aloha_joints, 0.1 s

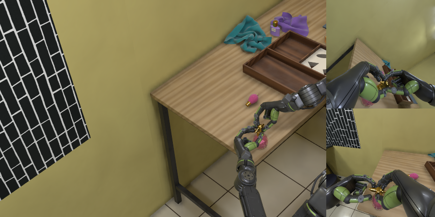R joints 74 34 -86 116 -144 59 -73, 480 24 100, 3 57 -82, 100 -5 1, 13, tips 15 35 123, 24 62 125, 7 62 124, -9 41 58, -21 41 53. L joints 14 38 -33 105 111 -16 18, 479 57 99, 5 -100 -1, -100 -5 0, 24, tips 15 -27 124, 23 -66 125, 6 -66 125, -10 -40 66, -21 -39 59. Torso joints 387. Base. Camera -341 1044 1484, 59 -42 -69, -66 -74 -12
[0.239, 0.660, -0.576, 1.837, 1.939, -0.276, 0.314, 0.25, 0.015, -0.027, 0.124, 0.023, -0.066, 0.125, 0.006, -0.066, 0.125, -0.010, -0.040, 0.066, -0.021, -0.039, 0.059, 1.290, 0.598, -1.503, 2.025, -2.519, 1.038, -1.277, 0.13, 0.015, 0.035, 0.123, 0.024, 0.062, 0.125, 0.007, 0.062, 0.124, -0.009, 0.041, 0.058, -0.021, 0.041, 0.053, 0.387, 0.000, 0.000, 0.000]

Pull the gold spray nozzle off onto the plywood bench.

[0.241, 0.661, -0.583, 1.840, 1.933, -0.268, 0.320, 0.19, 0.015, -0.030, 0.123, 0.023, -0.062, 0.125, 0.006, -0.062, 0.125, -0.011, -0.040, 0.066, -0.021, -0.039, 0.059, 1.290, 0.598, -1.502, 2.025, -2.520, 1.037, -1.276, 0.00, 0.018, 0.063, 0.110, 0.021, 0.047, 0.119, 0.006, 0.047, 0.117, -0.010, 0.041, 0.057, -0.021, 0.041, 0.052, 0.387, 0.000, 0.000, 0.000]
